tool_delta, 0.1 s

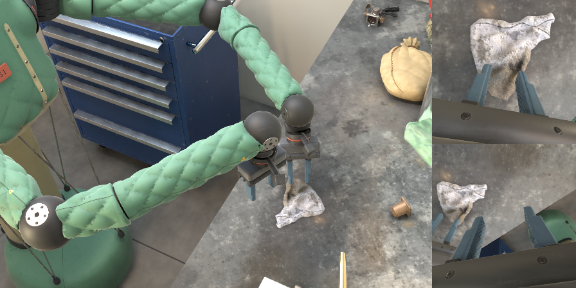R 35 1096 819, -1 100 0, -80 -1 -59, 55. L 146 1247 963, 1 93 -37, -100 1 -2, 35. Camera 1310, -5 75 66, 100 7 0

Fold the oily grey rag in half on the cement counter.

R496452528501501510492 L465505485499518499500
